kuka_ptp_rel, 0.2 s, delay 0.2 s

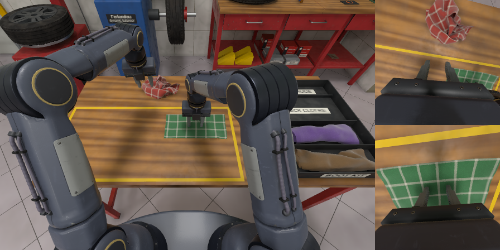R joints -37 52 -25 81 0 57 21, 521 -34 16, 0 0 -100, -1 -100 0, 43. L joints -12 39 -2 65 -22 66 21, 622 174 152, 25 0 -97, 9 -100 3, 39. Torso joints 430. Base. Head 0 52. Camera 49 1 617, 61 0 -79, 0 -100 0

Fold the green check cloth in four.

R: PTP_REL {A1 0.14, A2 -0.10, A3 -0.01, A4 0.06, A5 -0.05, A6 -0.12, A7 -0.16}
R: GRIP(32.9)
L: PTP_REL {A1 0.00, A2 0.03, A3 0.00, A4 -0.05, A5 0.00, A6 0.03, A7 -0.01}
